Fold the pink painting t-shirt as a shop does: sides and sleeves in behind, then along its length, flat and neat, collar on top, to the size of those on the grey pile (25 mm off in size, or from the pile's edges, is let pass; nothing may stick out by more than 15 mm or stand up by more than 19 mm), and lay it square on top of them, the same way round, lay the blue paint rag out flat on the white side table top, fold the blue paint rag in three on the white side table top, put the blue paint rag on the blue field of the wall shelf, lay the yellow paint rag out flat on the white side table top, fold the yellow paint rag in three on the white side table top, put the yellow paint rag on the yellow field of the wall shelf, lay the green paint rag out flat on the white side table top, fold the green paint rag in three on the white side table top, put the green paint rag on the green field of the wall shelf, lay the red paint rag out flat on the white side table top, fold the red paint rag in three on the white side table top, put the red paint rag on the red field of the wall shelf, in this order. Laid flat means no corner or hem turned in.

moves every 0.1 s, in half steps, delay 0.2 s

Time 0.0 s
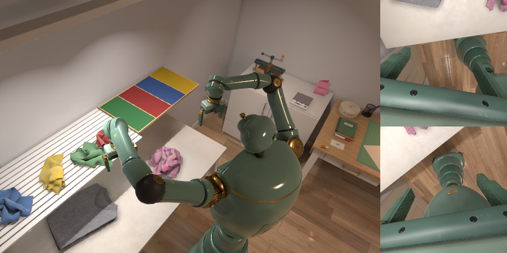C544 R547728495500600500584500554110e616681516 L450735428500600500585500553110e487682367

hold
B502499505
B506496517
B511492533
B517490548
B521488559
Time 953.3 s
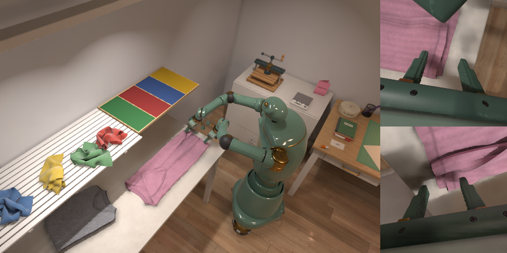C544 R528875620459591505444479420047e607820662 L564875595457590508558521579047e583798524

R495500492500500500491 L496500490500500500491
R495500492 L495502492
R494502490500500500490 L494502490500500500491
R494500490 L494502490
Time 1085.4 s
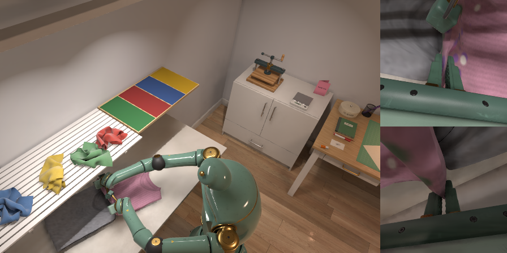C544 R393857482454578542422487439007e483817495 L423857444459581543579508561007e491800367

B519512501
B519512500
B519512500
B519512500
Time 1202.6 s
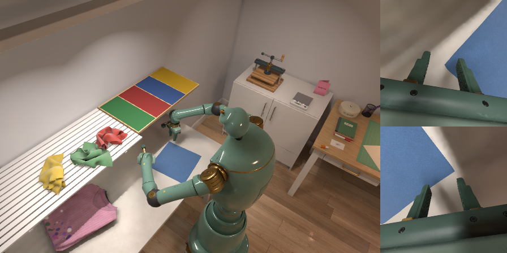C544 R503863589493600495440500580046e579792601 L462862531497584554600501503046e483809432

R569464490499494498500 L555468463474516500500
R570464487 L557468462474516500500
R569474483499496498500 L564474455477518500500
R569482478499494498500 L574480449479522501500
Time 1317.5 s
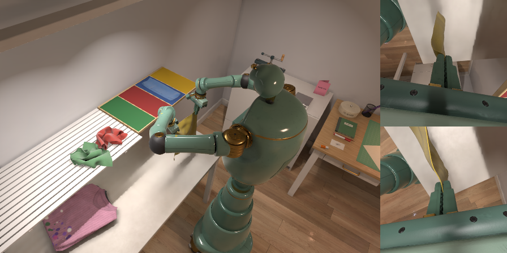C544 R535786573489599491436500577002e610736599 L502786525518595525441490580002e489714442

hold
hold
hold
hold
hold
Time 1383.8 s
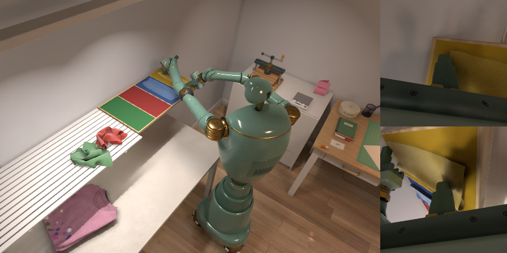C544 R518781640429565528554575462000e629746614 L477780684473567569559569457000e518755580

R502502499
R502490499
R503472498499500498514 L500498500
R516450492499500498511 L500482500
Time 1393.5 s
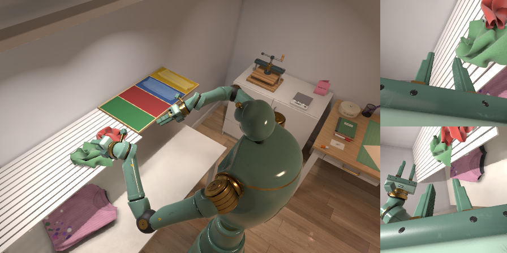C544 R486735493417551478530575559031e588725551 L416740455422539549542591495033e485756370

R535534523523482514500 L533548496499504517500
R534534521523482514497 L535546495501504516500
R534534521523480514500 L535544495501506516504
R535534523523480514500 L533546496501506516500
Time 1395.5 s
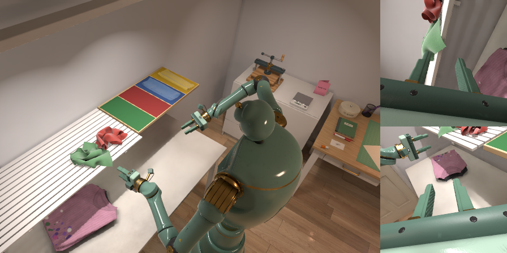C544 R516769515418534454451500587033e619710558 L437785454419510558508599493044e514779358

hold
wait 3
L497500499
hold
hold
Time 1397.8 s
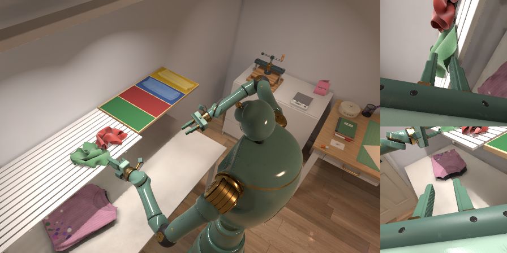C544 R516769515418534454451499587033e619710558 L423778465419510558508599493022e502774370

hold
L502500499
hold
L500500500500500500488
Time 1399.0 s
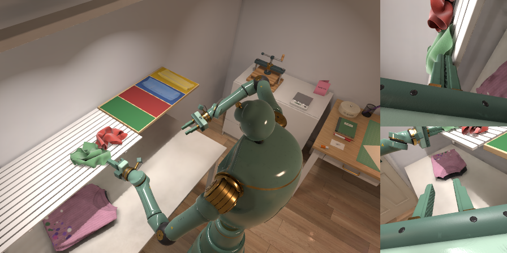C544 R516769515418534454451499587033e619710558 L421779465419511558509599493002e502774372

hold
hold
L500500500500500500506
hold
hold
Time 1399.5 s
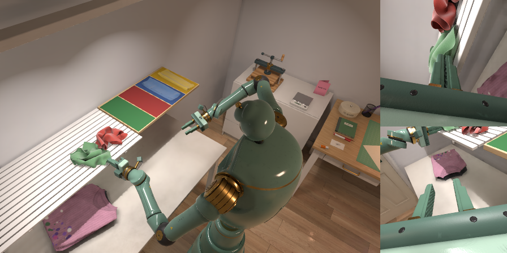C544 R516769515418534454451499587033e619710558 L422778465419511558509599493002e502774371

L502498499500500500495
hold
hold
hold
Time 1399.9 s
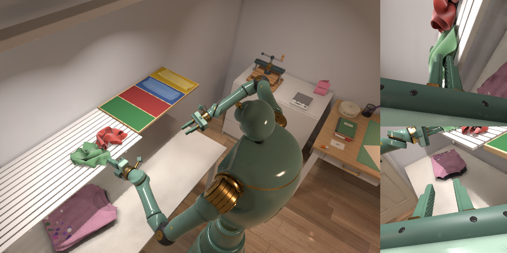C544 R516769515418534454451499587033e619710558 L422777465419511558509599493001e502774371

L498496497
L489480490496500493500
L479460482491500489500
L474452476489500486500
L474452476488500484500
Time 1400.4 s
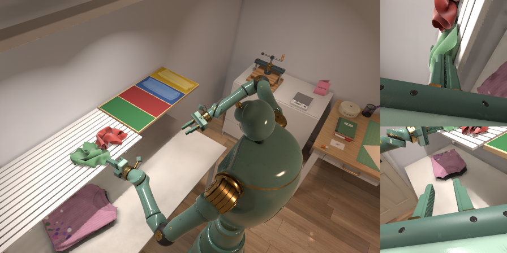C544 R516769515418534454451499587033e619710558 L421776464419513557510599492001e500772370

L475450478488500484500
L475450478488500484500
L475446478488502484500
L476440480488502481500
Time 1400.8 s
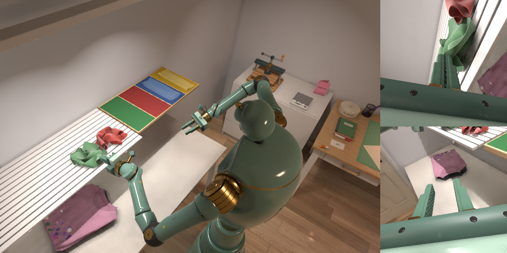C544 R516769515418534454451499587033e619710558 L414764459421528555522596483001e487757364

L476436480487500480500
L476434480486500481500
L476434480486500481500
L475432478487500480500
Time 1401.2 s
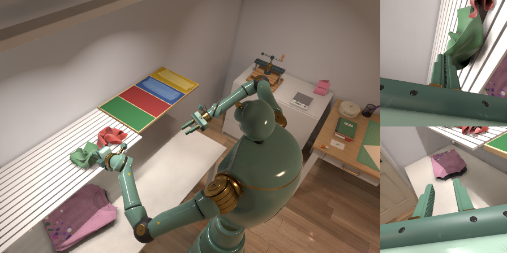C544 R516769515418534454451499587033e619710558 L409752455426542552533591475001e481747364

L477434479487500480500
L481432481487500482500
L492434479486500481500
L503436475486500478500
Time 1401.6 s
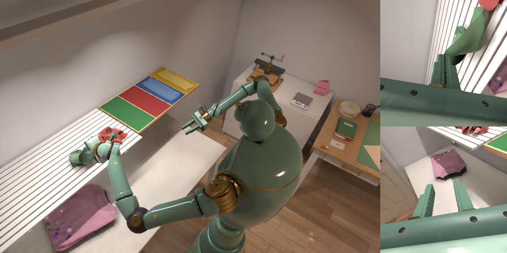C544 R516769515418534454451499587033e619710558 L403736450434559547547581465001e474732369

L507438474485500479500
L509440476485500479500
L509438476485498479500
L511442476486498481500
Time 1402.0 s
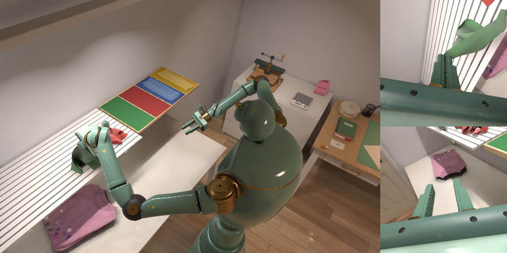C544 R516769515418534454451499587033e619710558 L403724445443571541557570457001e472722374

L508464483490500487500
hold
L499498498500500500500
hold
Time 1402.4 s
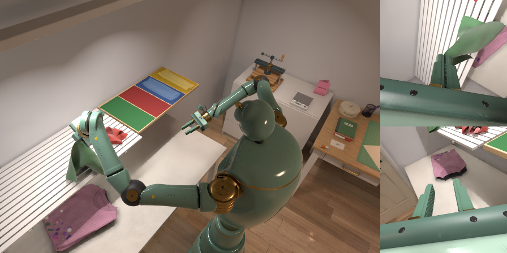C544 R516769515418534454451499587033e619710558 L405713441453582533566557451001e471710380

hold
L503500501
hold
hold
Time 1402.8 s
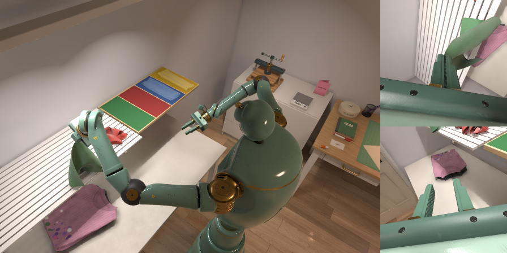C544 R516769515418534454451499587033e619710558 L404713441453582533566557451001e471710380

hold
hold
hold
hold
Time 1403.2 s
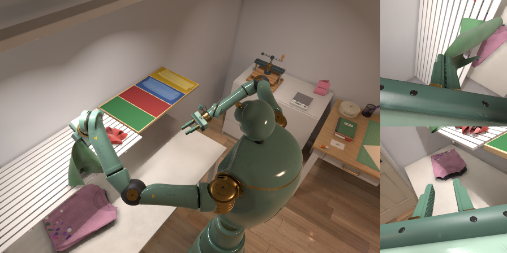C544 R516769515418534454451499587033e619710558 L405713441453582533566557451001e471710380

hold
hold
hold
hold
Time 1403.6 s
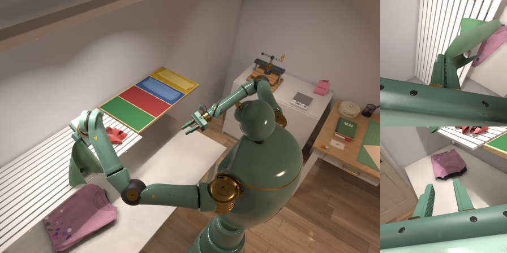C544 R516769515418534454451499587033e619710558 L405713441453582533566557451001e471710380

hold
hold
hold
hold
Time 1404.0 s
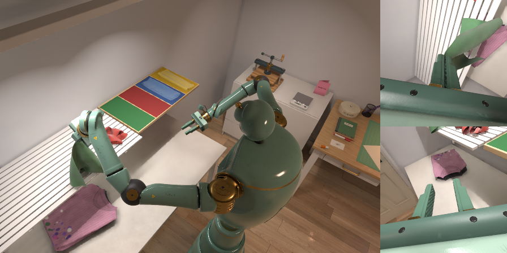C544 R516769515418534454451499587033e619710558 L405713441453582533566557451001e471710380

hold
hold
hold
hold
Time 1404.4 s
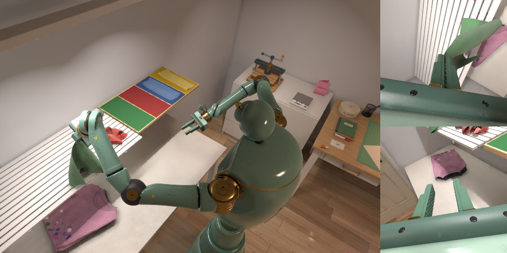C544 R516769515418534454451499587033e619710558 L405713441453582533566557451001e471710380

hold
hold
hold
hold
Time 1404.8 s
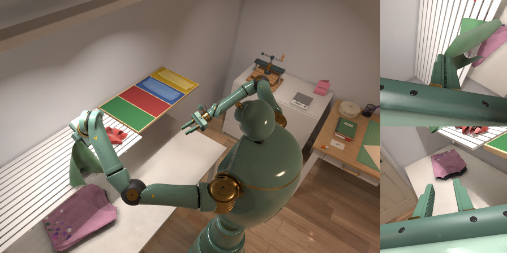C544 R516769515418534454451499587033e619710558 L405713441453582533566557451001e471710380

hold
hold
hold
hold
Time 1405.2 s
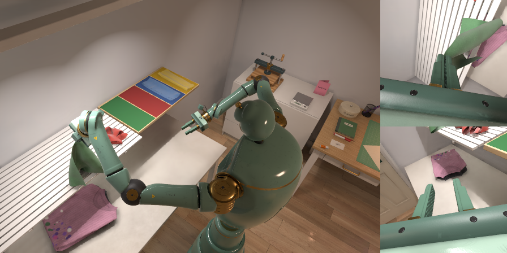C544 R516769515418534454451499587033e619710558 L405713441453582533566557451001e471710380

hold
hold
hold
hold
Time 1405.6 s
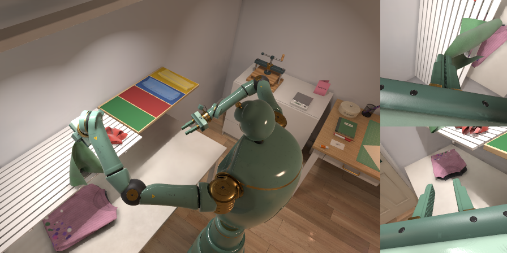C544 R516769515418534454451499587033e619710558 L405713441453582533566557451001e471710380

hold
hold
hold
hold
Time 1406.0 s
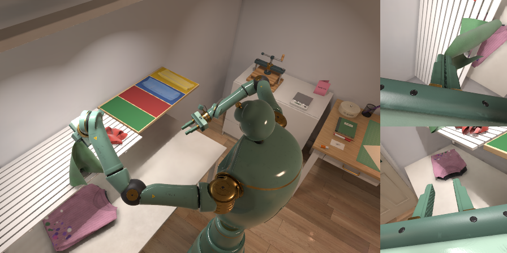C544 R516769515418534454451499587033e619710558 L405713441453582533566557451001e471710380

hold
hold
hold
hold
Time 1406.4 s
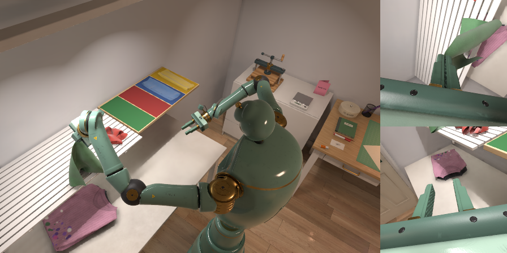C544 R516769515418534454451499587033e619710558 L405713441453582533566557451001e471710380

hold
hold
hold
hold
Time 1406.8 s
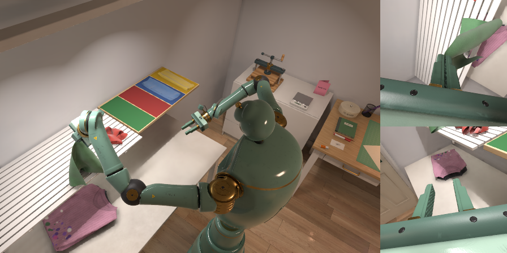C544 R516769515418534454451499587033e619710558 L405713441453582533566557451001e471710380

hold
hold
L513498494498500497500
L527494490496500493500
L545490486494500490500
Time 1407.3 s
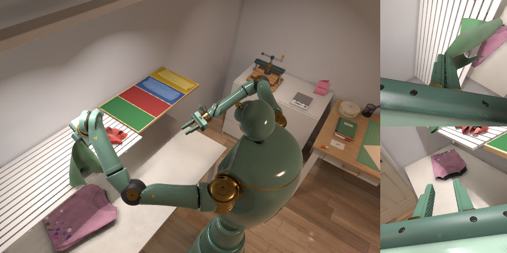C544 R516769515418534454451499587033e619710558 L405713441453582533566557451001e471710380

L559488482493500488500
L563488480492500486500
L563488477489500486500
L563490484488500484500
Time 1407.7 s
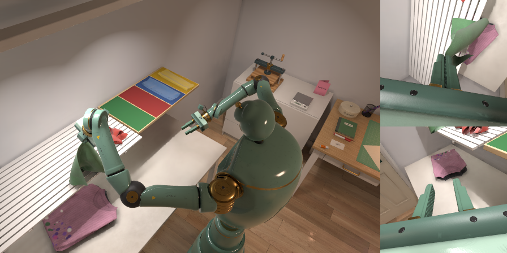C544 R516769515418534454451499587033e619710558 L415711438459587529570550449001e471708375

L563492491490500485500
L560494502493500488500
L559496515494500490500
L556498529
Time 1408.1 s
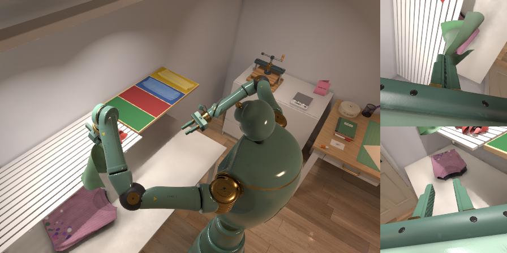C544 R516769515418534454451499587033e619710558 L428709435468592523574539446001e472702371

L552498538496500493500
L550502542496500493500
L551502544497500495500
L551502544499500494500
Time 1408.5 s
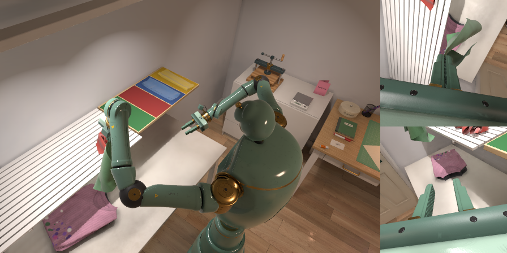C544 R516769515418534454451499587033e619710558 L439709440472594520576534445001e473699373

L553500543499500494500
L551502541497500495500
L550504542497500495500
L550504542497502495500e504490537
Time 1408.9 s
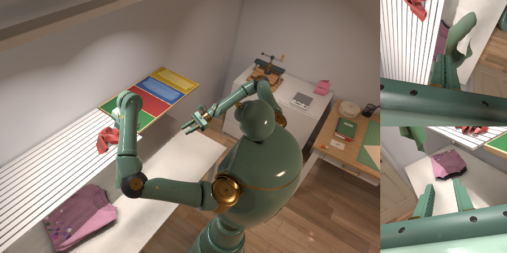C544 R516769515418534454451499587033e619710558 L451709451476595517578530444001e473693381

L550502542497502495500
L550500542497500495500
L553500543497500495500
L551502541497500495500
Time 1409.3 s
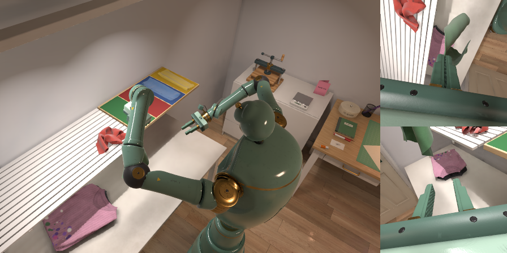C544 R516769515418534454451499587033e619710558 L462710461479597515578526443001e475690389

L548502539497500495500
L535502530
L524500520501500497500
L515498509
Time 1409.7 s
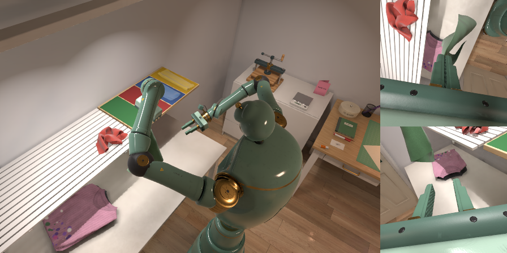C544 R516769515418534454451499587033e619710558 L471711469482598512579522443001e477687396

L506498501
hold
hold
hold
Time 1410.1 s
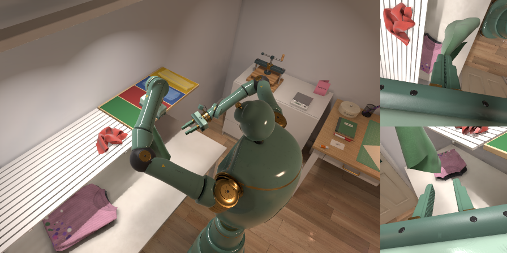C544 R516769515418534454451499587033e619710558 L475711472483598512579521443001e478686399

hold
hold
hold
hold
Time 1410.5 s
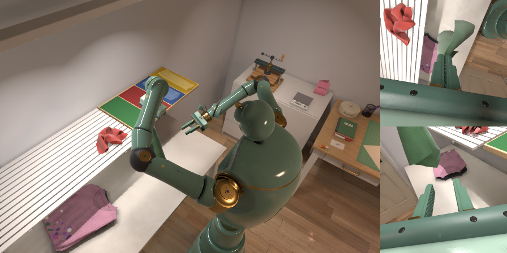C544 R516769515418534454451499587033e619710558 L475711472483598513579521443001e478686399

hold
hold
hold
hold
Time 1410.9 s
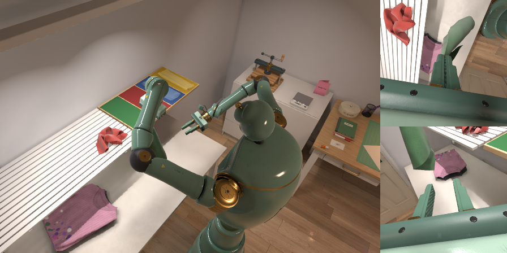C544 R516769515418534454451499587033e619710558 L475711471483598513579521443001e478686399

hold
hold
hold
hold
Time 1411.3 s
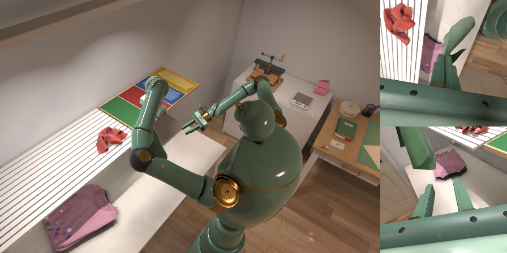C544 R516769515418534454451499587033e619710558 L475711471483598513579521443001e478686399

hold
hold
hold
hold
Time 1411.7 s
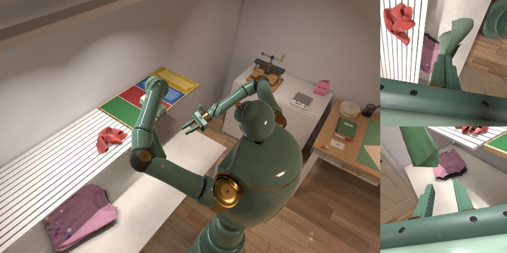C544 R516769515418534454451499587033e619710558 L475711471483598513579521443001e478686399

hold
hold
hold
hold
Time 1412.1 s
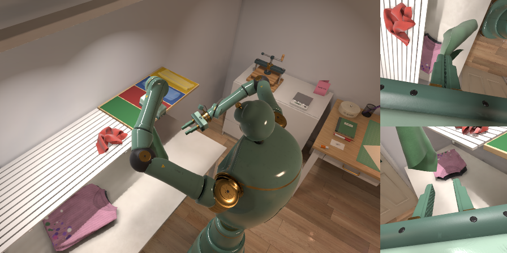C544 R516769515418534454451499587033e619710558 L475711471483598513579521443001e478686399

hold
hold
hold
hold
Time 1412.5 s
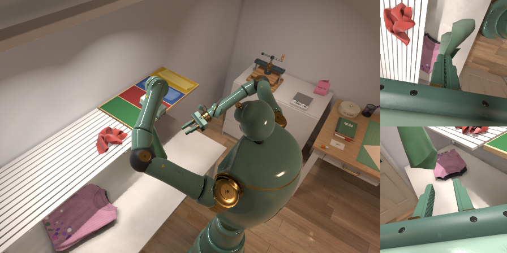C544 R516769515418534454451499587033e619710558 L475711471483598513579521443001e478686399

hold
hold
hold
hold
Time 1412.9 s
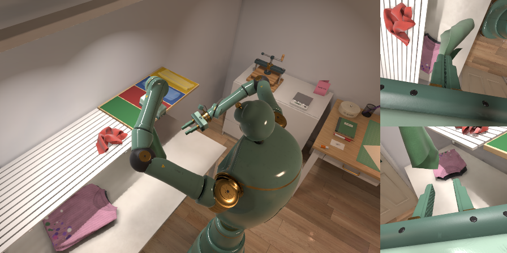C544 R516769515418534454451499587033e619710558 L475711471483598513579521443001e478686399

hold
hold
hold
hold
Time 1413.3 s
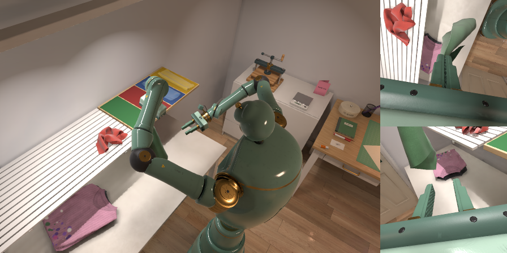C544 R516769515418534454451499587033e619710558 L475711471483598513579521443001e478686399

hold
hold
hold
hold
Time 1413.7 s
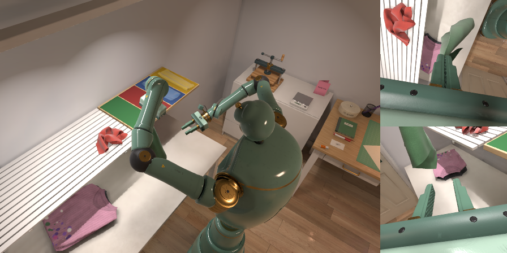C544 R516769515418534454451499587033e619710558 L475711471483598513579521443001e478686399

hold
hold
hold
hold
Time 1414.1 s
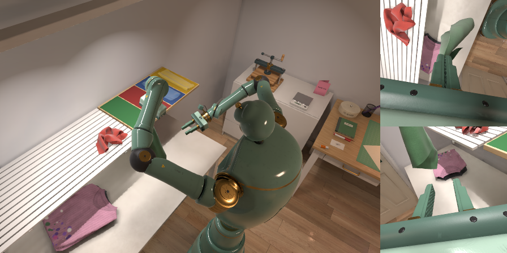C544 R516769515418534454451499587033e619710558 L475711471483598513579521443001e478686399

hold
hold
hold
hold
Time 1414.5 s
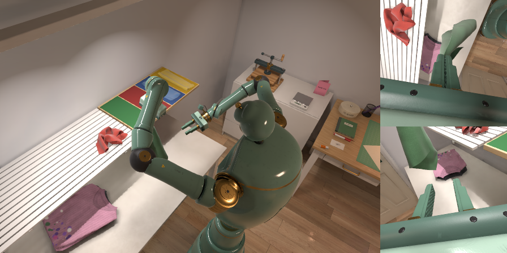C544 R516769515418534454451499587033e619710558 L475711471483598513579521443001e478686399

hold
hold
hold
hold
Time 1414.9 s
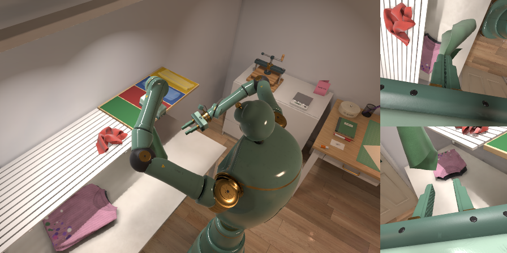C544 R516769515418534454451499587033e619710558 L475711471483598513579521443001e478686399

hold
hold
hold
hold
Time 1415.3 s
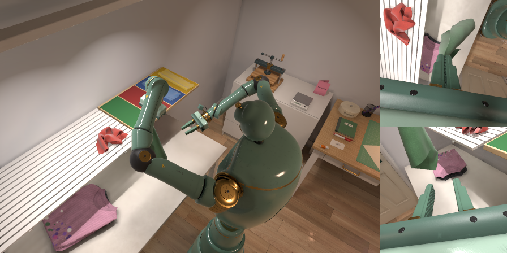C544 R516769515418534454451499587033e619710558 L475711471483598513579521443001e478686399

hold
hold
hold
hold
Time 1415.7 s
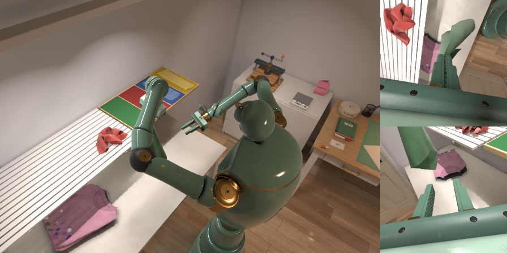C544 R516769515418534454451499587033e619710558 L475711471483598513579521443001e478686399

hold
hold
hold
hold
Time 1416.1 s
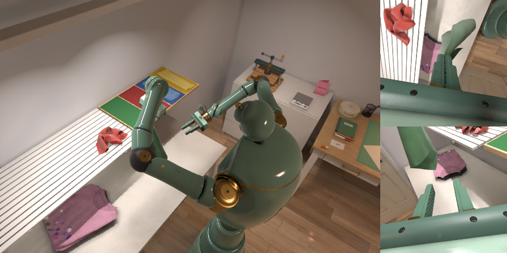C544 R516769515418534454451499587033e619710558 L475711471483598513579521443001e478686399

hold
hold
R501500497498498501500 L503500501500506500500
R498500497498496501500 L506500501497512499500
